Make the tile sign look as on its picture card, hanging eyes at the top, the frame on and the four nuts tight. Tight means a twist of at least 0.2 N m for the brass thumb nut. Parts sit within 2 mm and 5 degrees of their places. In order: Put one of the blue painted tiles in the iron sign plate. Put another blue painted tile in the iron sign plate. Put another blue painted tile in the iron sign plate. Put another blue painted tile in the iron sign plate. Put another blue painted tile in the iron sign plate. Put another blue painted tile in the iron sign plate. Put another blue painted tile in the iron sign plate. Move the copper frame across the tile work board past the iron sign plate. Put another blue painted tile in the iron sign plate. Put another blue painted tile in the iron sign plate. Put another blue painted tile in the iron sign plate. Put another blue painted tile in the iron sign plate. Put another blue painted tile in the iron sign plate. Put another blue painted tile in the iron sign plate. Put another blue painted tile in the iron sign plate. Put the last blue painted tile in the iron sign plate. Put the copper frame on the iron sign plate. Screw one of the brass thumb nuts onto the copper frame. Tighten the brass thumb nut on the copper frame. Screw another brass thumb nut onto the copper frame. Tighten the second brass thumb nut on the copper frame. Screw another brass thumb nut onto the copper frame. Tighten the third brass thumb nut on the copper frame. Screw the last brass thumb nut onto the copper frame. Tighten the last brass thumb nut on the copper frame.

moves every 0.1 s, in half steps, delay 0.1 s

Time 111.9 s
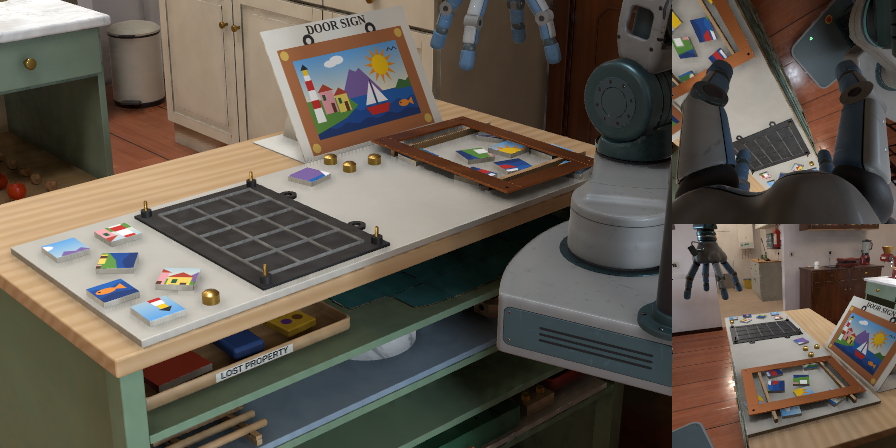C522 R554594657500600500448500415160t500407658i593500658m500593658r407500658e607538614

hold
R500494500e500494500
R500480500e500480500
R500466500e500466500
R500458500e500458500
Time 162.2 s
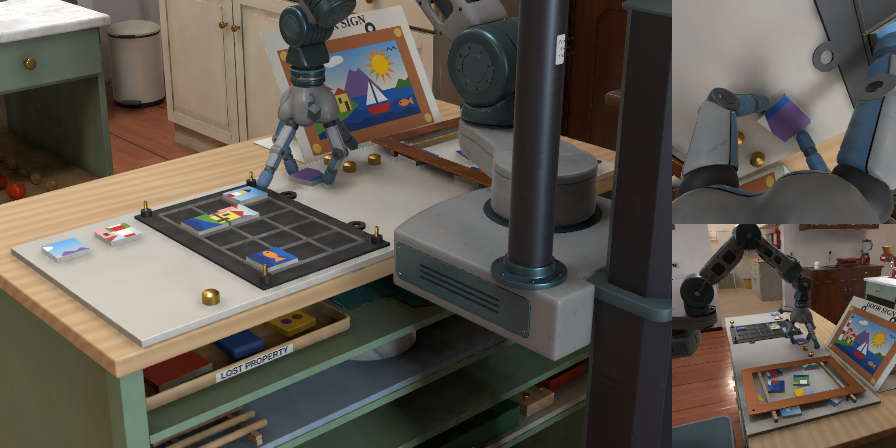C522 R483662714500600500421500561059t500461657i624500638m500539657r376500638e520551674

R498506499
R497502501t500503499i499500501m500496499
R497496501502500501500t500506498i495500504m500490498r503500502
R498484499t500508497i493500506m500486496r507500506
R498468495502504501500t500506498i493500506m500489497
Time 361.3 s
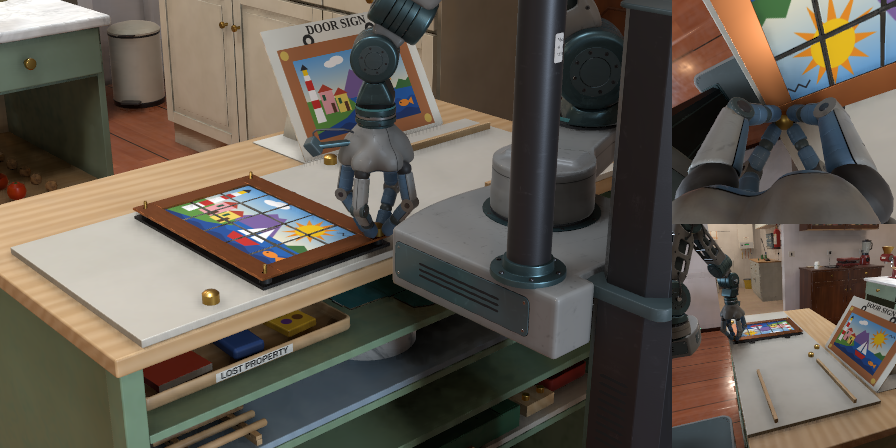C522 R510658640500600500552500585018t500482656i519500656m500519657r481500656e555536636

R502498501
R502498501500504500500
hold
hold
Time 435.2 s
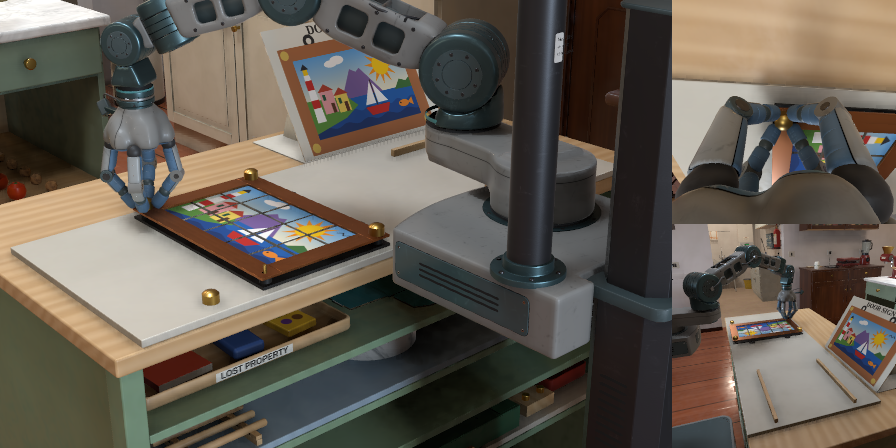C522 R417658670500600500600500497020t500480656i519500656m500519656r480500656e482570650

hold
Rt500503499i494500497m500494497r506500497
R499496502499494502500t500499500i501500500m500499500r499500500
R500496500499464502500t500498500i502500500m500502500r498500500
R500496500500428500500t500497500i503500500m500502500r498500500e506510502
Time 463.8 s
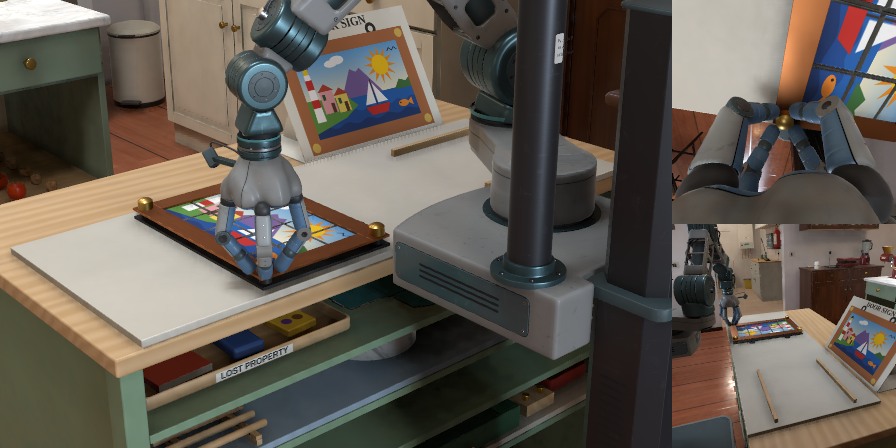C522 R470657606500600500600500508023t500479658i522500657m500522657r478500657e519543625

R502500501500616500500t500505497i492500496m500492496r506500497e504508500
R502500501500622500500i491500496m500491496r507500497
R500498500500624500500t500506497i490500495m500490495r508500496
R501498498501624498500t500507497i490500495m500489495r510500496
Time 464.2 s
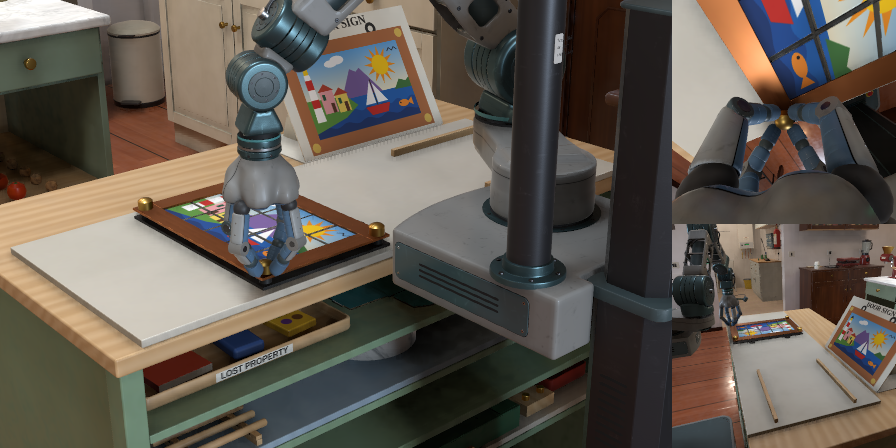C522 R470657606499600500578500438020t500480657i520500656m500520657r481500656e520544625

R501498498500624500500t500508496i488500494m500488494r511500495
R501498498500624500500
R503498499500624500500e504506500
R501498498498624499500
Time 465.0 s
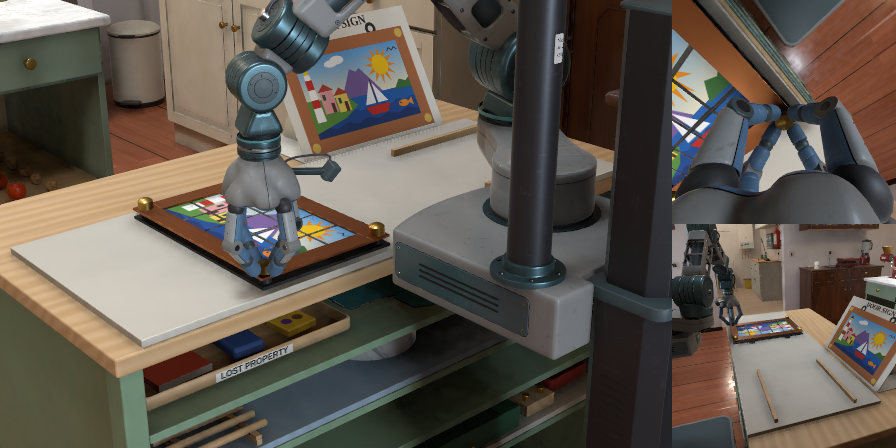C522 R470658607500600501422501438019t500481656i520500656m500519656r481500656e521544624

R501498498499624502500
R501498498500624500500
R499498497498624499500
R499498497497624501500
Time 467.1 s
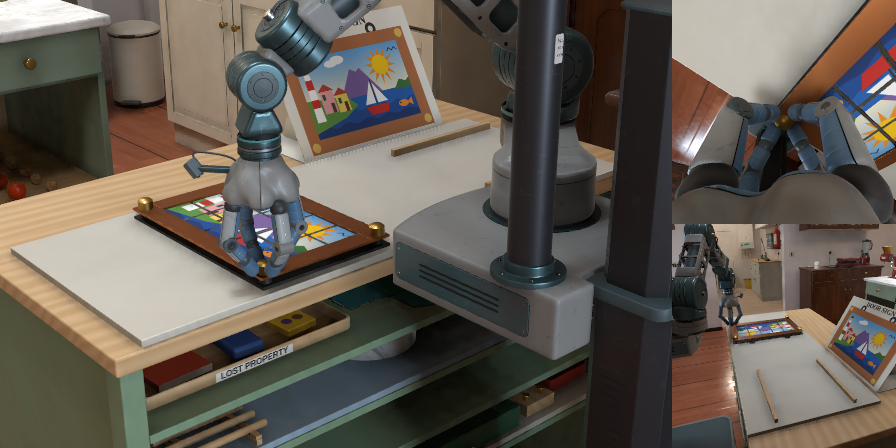C522 R470658606500600500584500555020t500480657i521500656m500520657r481500656e524549624

R500498500500408500500t500497500i503500500m500503500r497500500
R500498500500384500500t500497500i503500500m500503500r497500500
R500500500500378500500t500497500
R500500500500376500500i501500500
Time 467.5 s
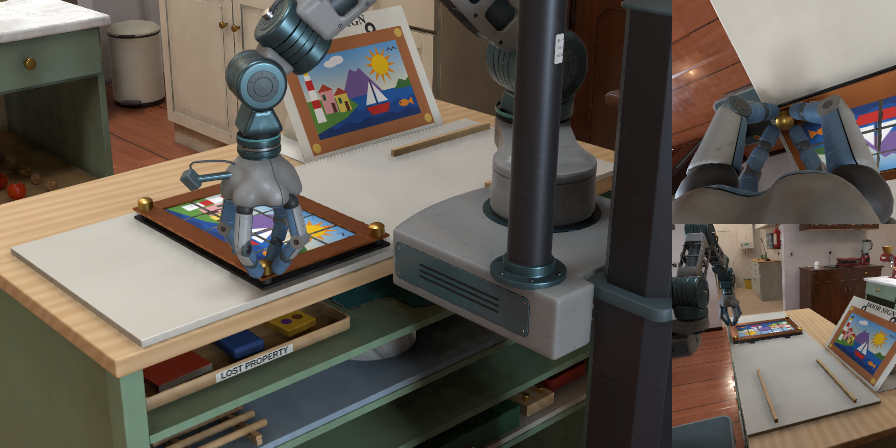C522 R470657606500600500533500594027t500477657i523500656m500523657r478500656e523547624

R500500500500376500500t500498500i501500500m500502500r498500500e500498500
R500500500500376500500i502500501r497500501
R502500501500376500500t500498501
R500500500500376500500
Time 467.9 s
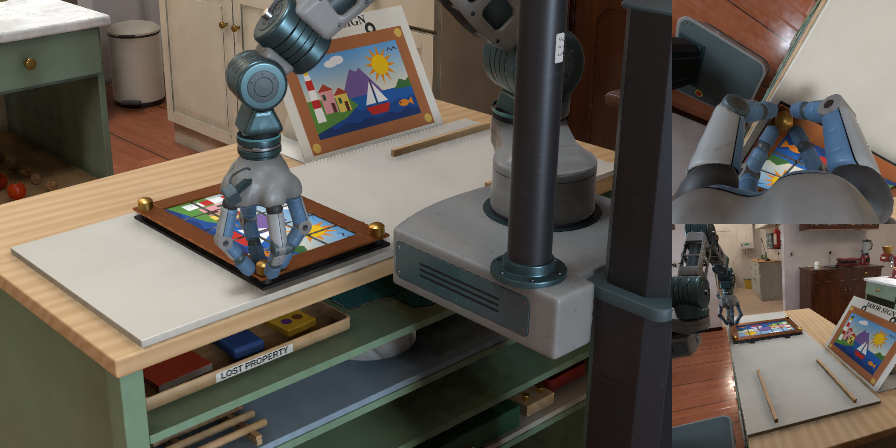C522 R470657607500600500447500585031t500475657i525500657m500525657r476500657e523547624

R500500500500376500500m500501501
R500500500500376500500i501500500
R500500500500376500500e500500500
R500500500500376500500
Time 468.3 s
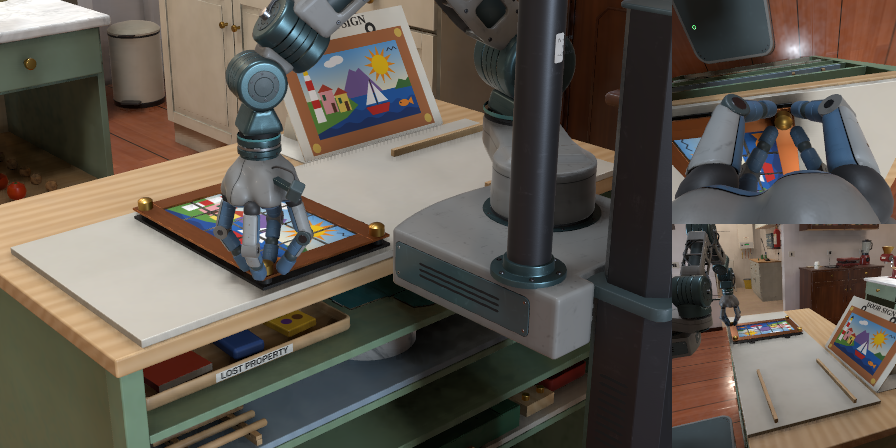C522 R469657606500600500401500511033t500474658i526500657m500526658r475500657e521545625

R502500501500376500500
R500500500500376500500
R500500500502376501500
R501500498502376501500
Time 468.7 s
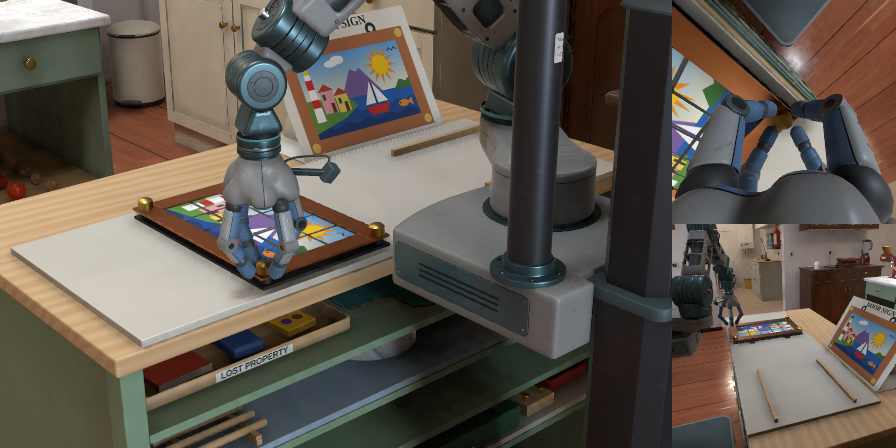C522 R469657606500600500429500429033t500474658i526500657m500526658r475500657e521545625

R500500500500376500500e500502500
R500500500500376500500
R502498501500376500500
R500500500500376500500
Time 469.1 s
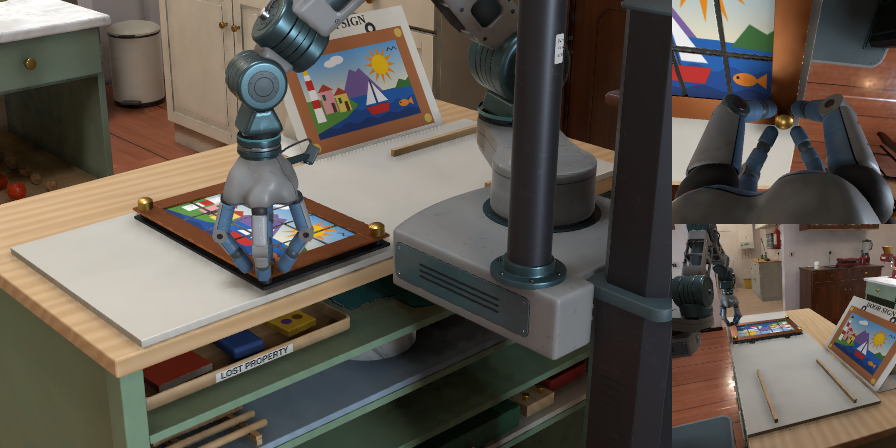C522 R470657606500600500512500401033t500474658i526500657m500526658r475500657e520544625

R498500499500376500500
R500500500500376500500
R502500501502376501500e505500498
R500500500499378502500
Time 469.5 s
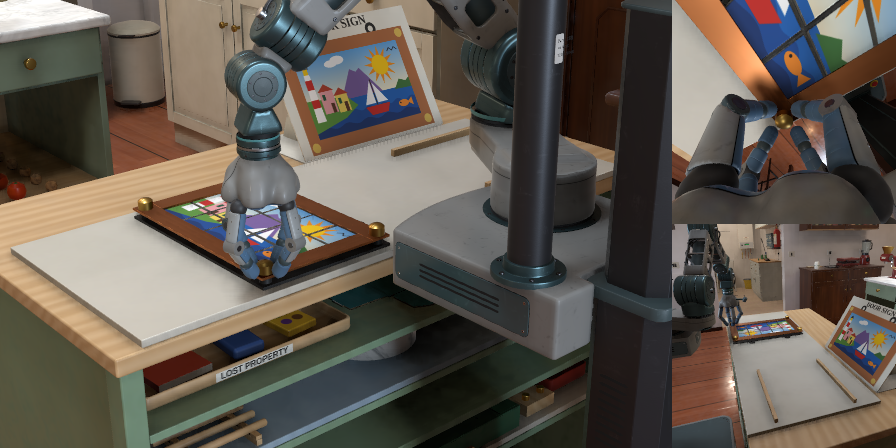C522 R470657606500600500585500447033t500474658i526500657m500526658r475500657e519543625

R500498500500388500500
R500500500500430500500
R500500500500474500500
hold
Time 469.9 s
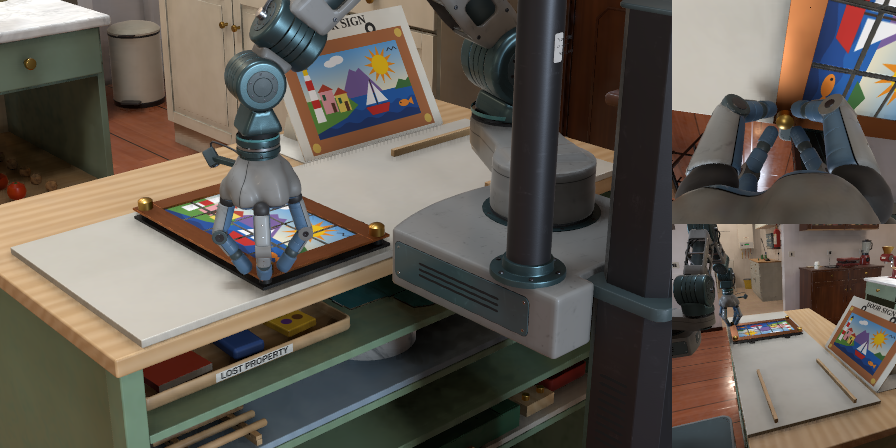C522 R470657606500600500600500509033t500474658i526500657m500526658r475500657e519543624

R500500500500500500500
hold
R500500500t500505500i495500500m500494500r504500501
hold
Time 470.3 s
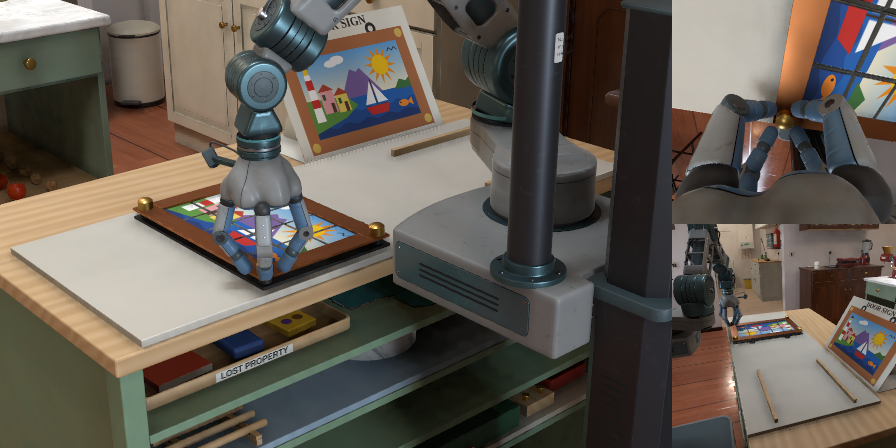C522 R470657606500600500600500509033t500474658i526500657m500526658r475500657e519543624

Rt500505500i495500500m500494500r505500500
Rt500501499i499500499m500498499r502500499
R500500500500526500500t500504498i494500498m500493497r506500497
R500500500500572500500t500506497i492500496m500491495r508500496
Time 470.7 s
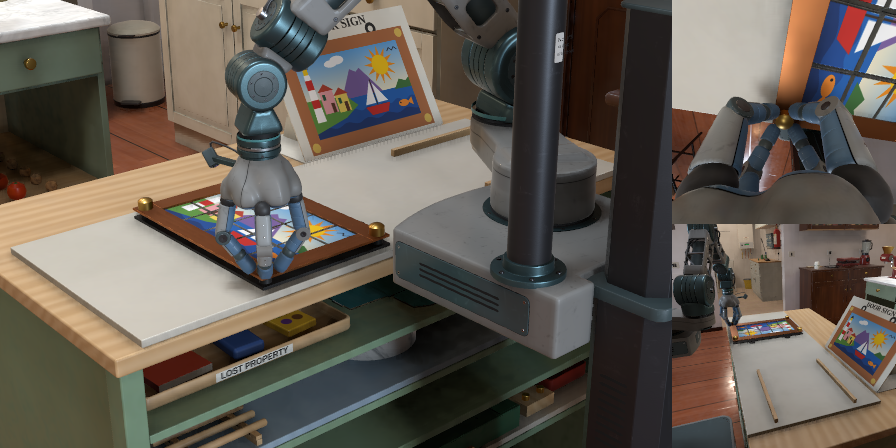C522 R470657606500600500600500507023t500479657i522500657m500521658r479500657e519543624

R500500500500606500500t500505498i493500497m500492496r507500497
R500498500500620500500t500505498i493500497m500492496r507500497
R500498500500624500500t500506498i491500496m500491496r509500496e508508501
R500498500500624500500t500507497i490500495m500489495r510500495
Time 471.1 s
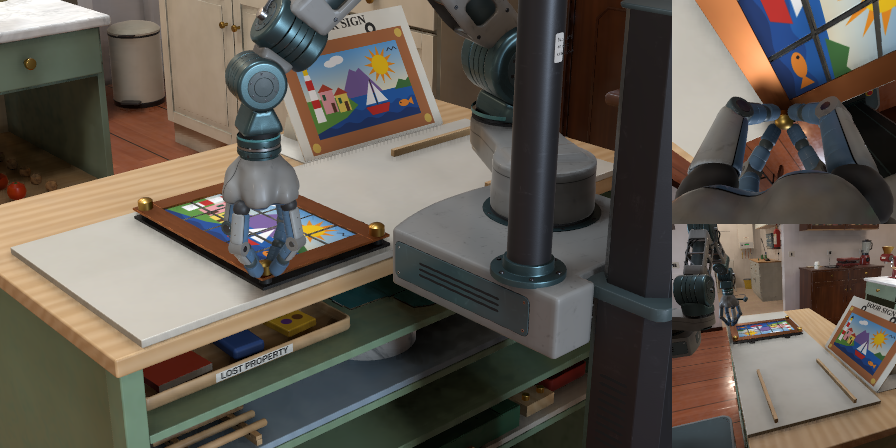C522 R470657606500600500578500437020t500480657i521500657m500519657r481500656e519543625

R500498500500624500500t500508497i488500495m500487494r511500495
R500498500500624500500t500509496i487500494m500486493r513500494
R501498498500624500500
R501498498500624500500
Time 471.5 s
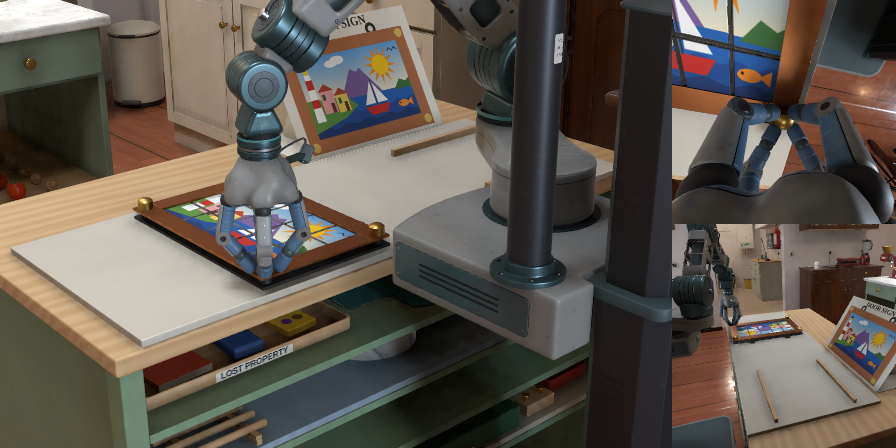C522 R470658606500600500499500400019t500481657i520500656m500519657r481500656e520544625

R501498498500624500500
R501498498500624500500e509506499
R501498498498624499500
R501498498498624499500
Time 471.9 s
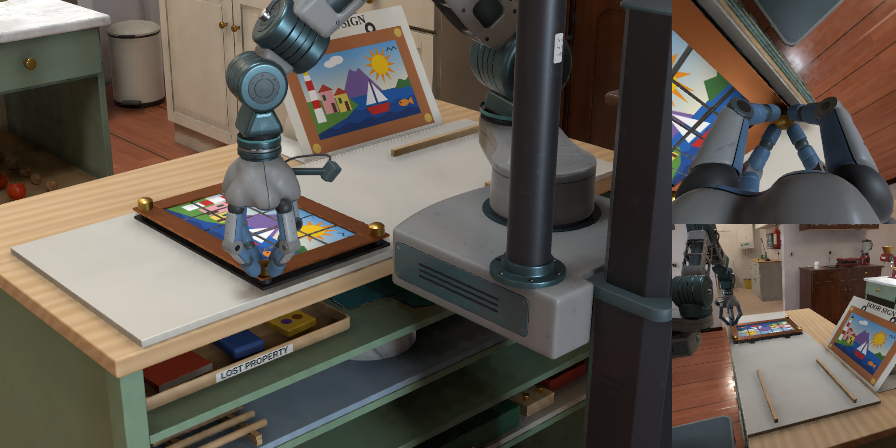C522 R469658607500600501421500438019t500481657i520500656m500519657r481500656e521545624

R501498498498624499500
R501496498500624500500
R501498498500624500500
R501498498500624500500e511508500
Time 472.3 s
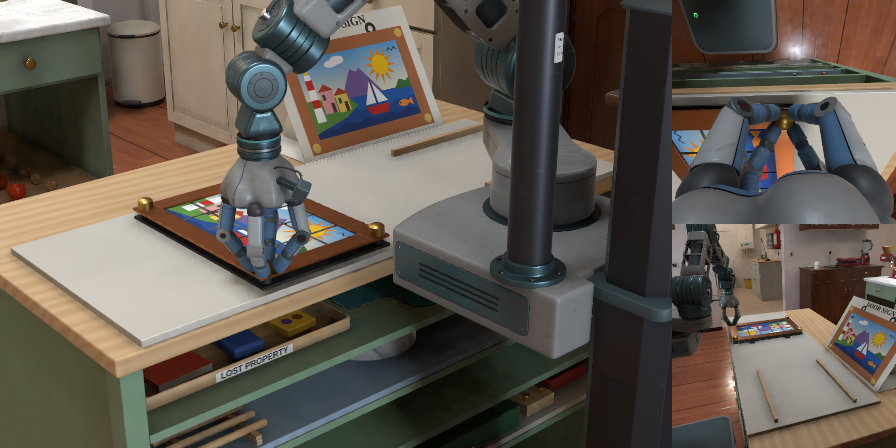C522 R470658607501600500403500523019t500481657i520500656m500519657r481500656e521545624

R501498498499624502500
R501498498499624502500
R498498499500624500500
R499498497500624500500
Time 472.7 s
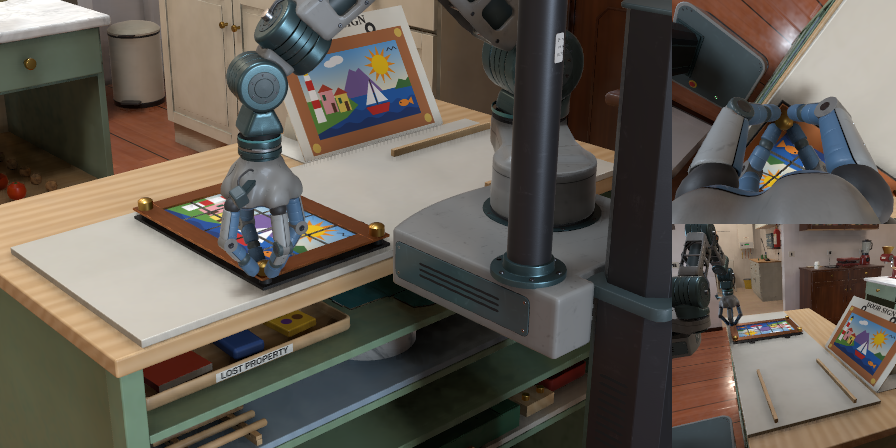C522 R470658607500600500457500590019t500481657i520500656m500519657r481500656e523547624

R499498497499624502500
R498496499499624502500e506506500
R498496499500624500500
R498496499500622500500
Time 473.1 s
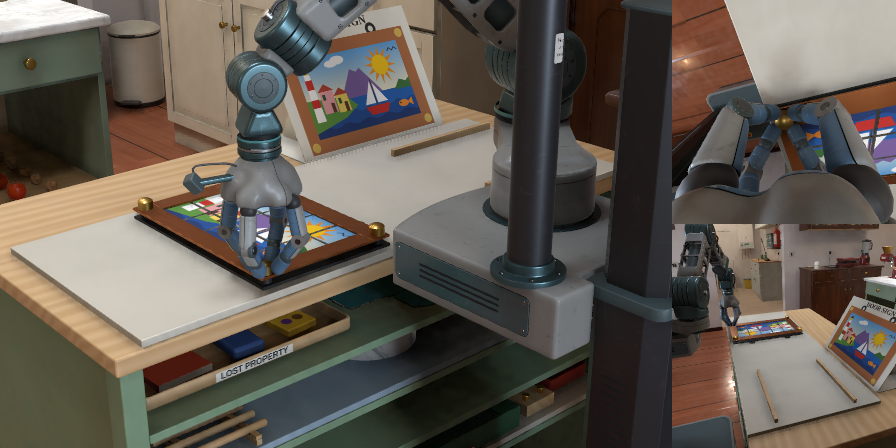C522 R470658607500600500544500590019t500481657i520500656m500519657r481500656e523547624

R500496500500594500500
R500496500499548502500
Rr512500494
hold
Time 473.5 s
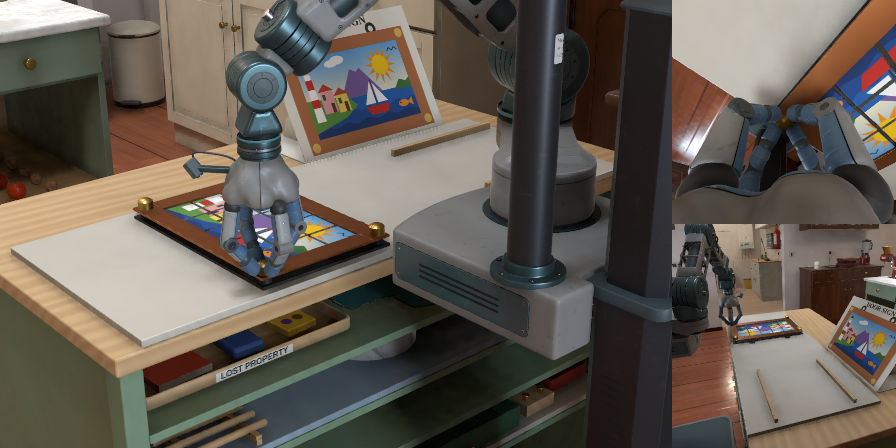C522 R470658606500600500584500554017t500482656i519500656m500518656r482500656e524548624

Rr513500493
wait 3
R500496500
hold
hold
Rt500504498i493500497m500493497r507500497
R500496500500494500500t500499500i501500500m500499500r501500500
R500496500500462500500t500498500i502500500m500502500r498500500
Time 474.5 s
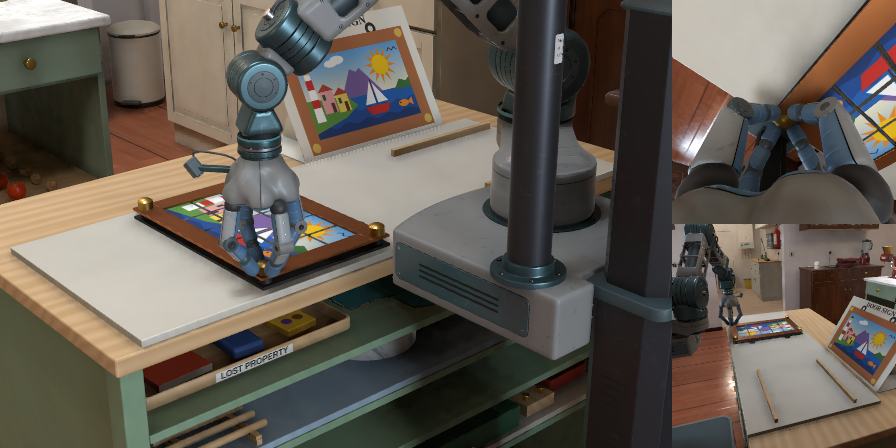C522 R470657606500600500584500555020t500481657i520500657m500520657r481500657e524548624

R500498500500426500500t500496500i504500500m500504500r496500500e500500500
R500498500500398500500
R502500501500384500500
R500502500500378500500t500498500m500502500r498500500
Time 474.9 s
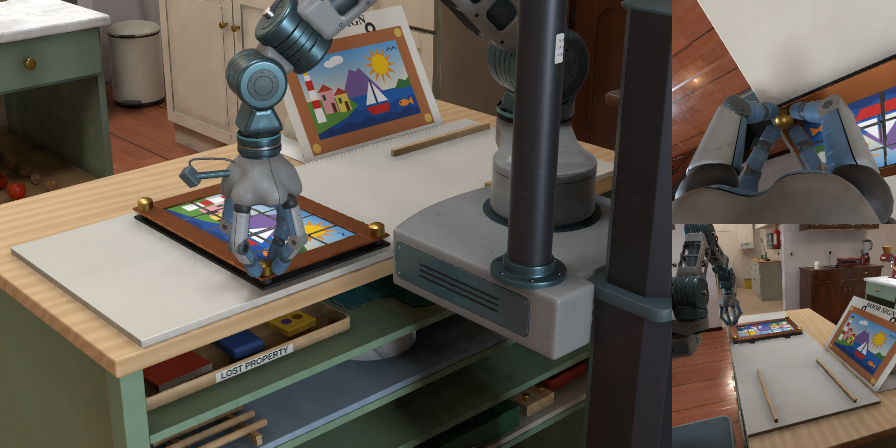C522 R470657606500600500541501591028t500477657i524500657m500524657r477500657e524547624

R500502500500376500500t500498500i502500500m500502500r498500500
R500498500500376500500r498500500e502498501
R502500501500376500500r498500500
R502500501500376500500m500501500
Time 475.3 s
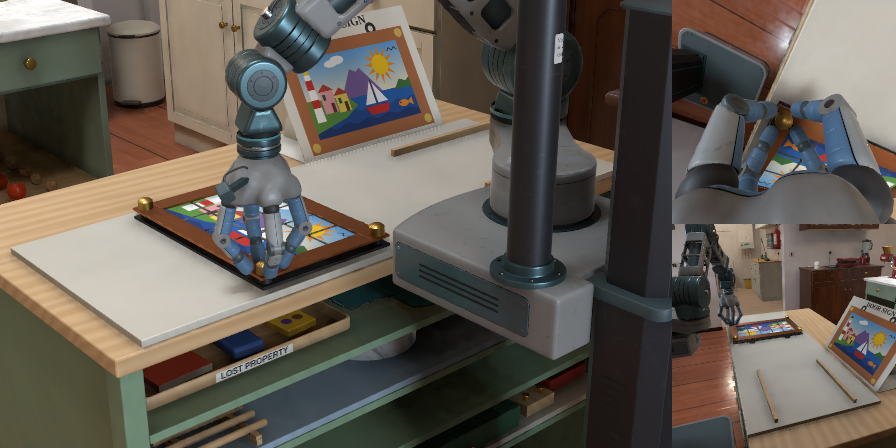C522 R470657607500600500455500589032t500475657i526500657m500525657r475500657e523546625

R498500499500376500500
R498500499500376500500
R500500500500378500500
R500498500500388500500e500500500
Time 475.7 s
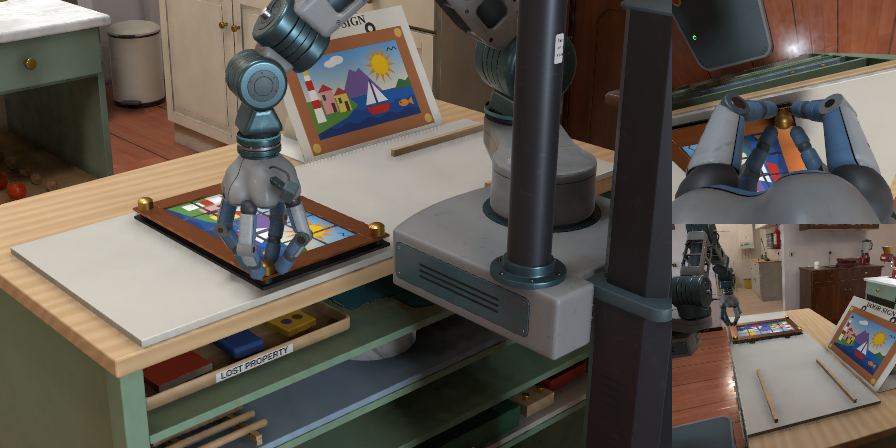C522 R470657606500600500402500520033t500474657i526500657m500526657r474500657e522545625

R500500500502406501500
R502500501502444501500
R500500500500478500500
hold
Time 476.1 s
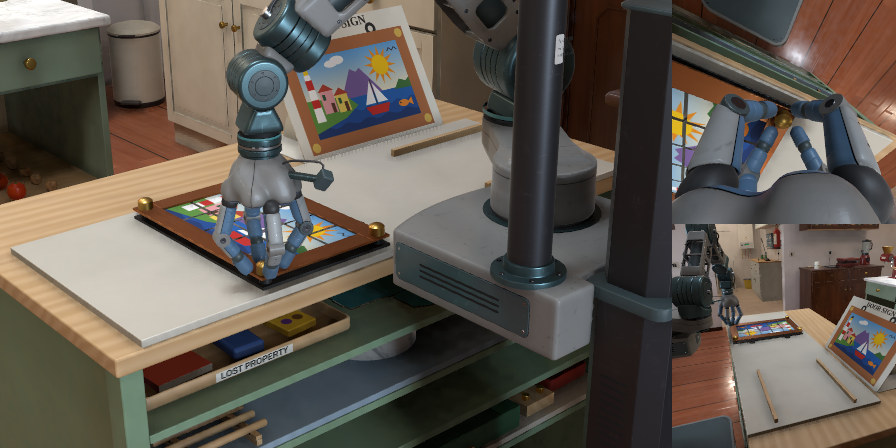C522 R470657606500600500406500465033t500474657i526500657m500526657r474500657e522545625

hold
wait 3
R500502500
hold
hold
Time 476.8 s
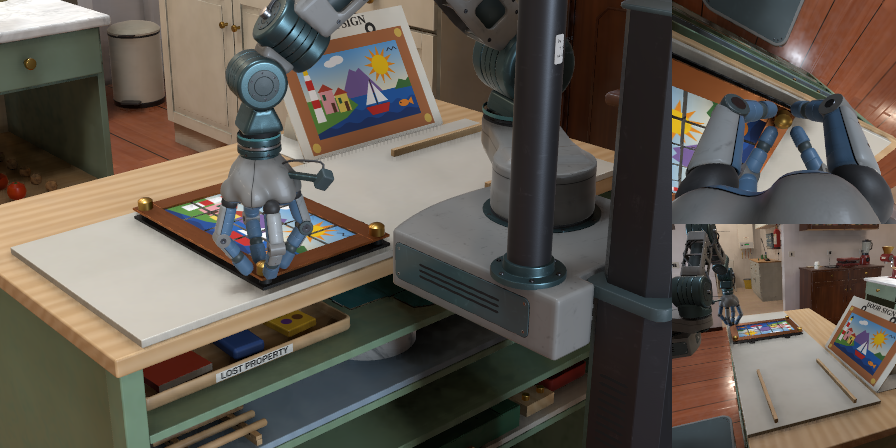C522 R470657606500600500406500465033t500474657i526500657m500526657r474500657e521545625

hold
Rt500508500i491500500m500495500r509500500
hold
Rt500504500i496500500m500495500r504500500
R500500500500508500500t500498500m500495500r499500500
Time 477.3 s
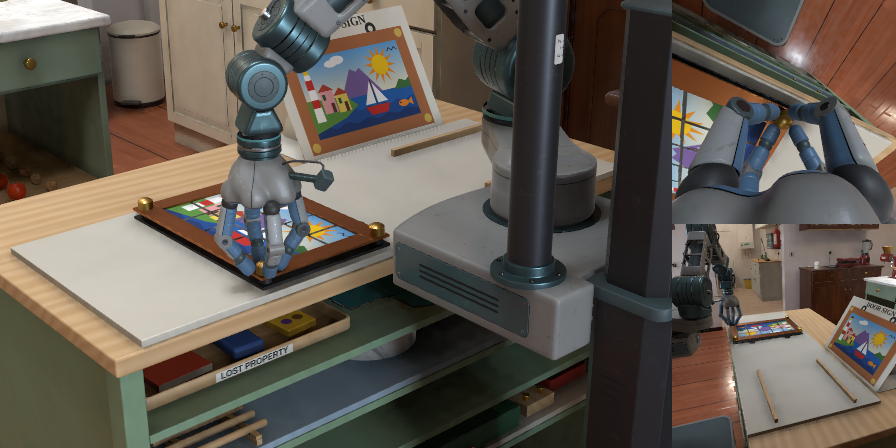C522 R470657606500600500406500465024t500480658i520500658m500522657r479500658e521545625

R500500500500542500500t500501500i499500500m500498500r501500500
R500500500500580500500t500508497i489500495m500491495r512500495
R500500500500608500500t500515493i479500489m500481489r523500489
R500500500500620500500t500519490i472500484m500474484r529500483
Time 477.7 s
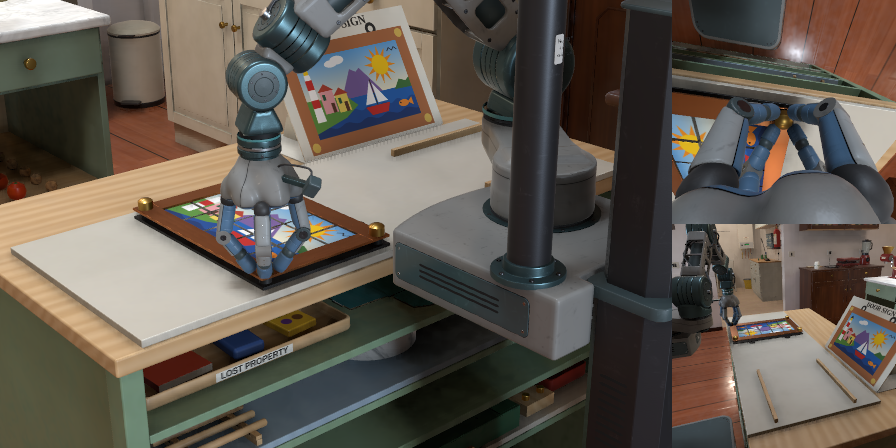C522 R470657607500600500400500503020t500480657i519500657m500520657r480500658e521545625

R500498500500624500500t500517491i474500485m500475485r527500484e509508499
R500498500500624500500
R500498500500624500500m500477486
R500498500500624500500
